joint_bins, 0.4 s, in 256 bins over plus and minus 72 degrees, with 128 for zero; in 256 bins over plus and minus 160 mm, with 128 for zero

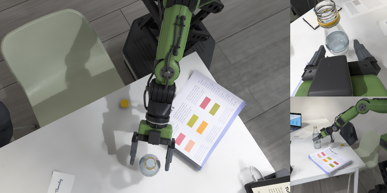R joints -53 81 -5 55 -2 -14 4, 466 568 847, 53 67 -52, 79 -61 0, 94. Torso joints 230. Camera 515 605 1671, -16 -26 -95, -88 47 1

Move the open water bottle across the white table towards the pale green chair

128 131 128 119 128 133 128 255 128
